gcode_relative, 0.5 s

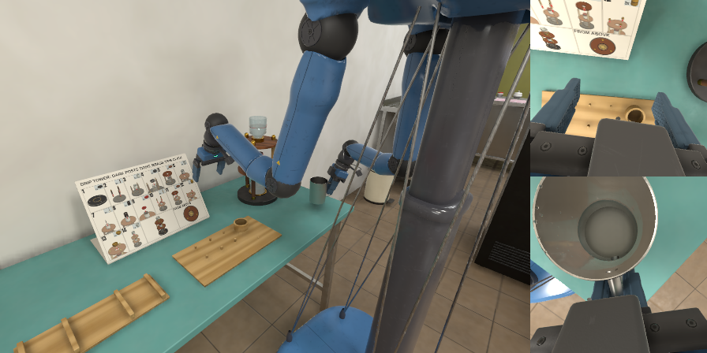R 389 -270 81, 21 27 -94, 84 -54 3, 15. L 565 257 244, 38 2 -93, 6 -100 0, 94. Base. Camera -312 683 662, 71 -57 -41, -62 -78 1

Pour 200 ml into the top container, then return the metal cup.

T1 G91 G1 X-3.8 Y0.0 Z-21.7 A0.9 B1.2 C0.2 S0.0
